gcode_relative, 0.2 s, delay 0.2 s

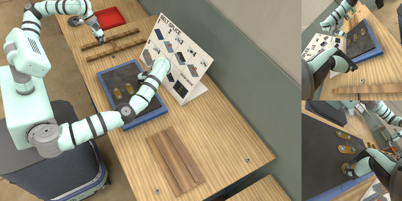R 586 -34 912, 0 0 -100, -68 73 0, 5, tips 13 27 104, 13 51 106, 5 37 59. L 470 272 1004, -1 1 -100, -42 91 1, 0, tips 11 -47 100, 16 -33 102, 4 -37 103. Base. Camera 290 -717 1887, 25 50 -83, 90 -44 0

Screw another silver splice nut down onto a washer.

T1 G91 G1 X-0.6 Y0.0 Z0.3 A0.0 B-0.1 C-22.5 S0.0
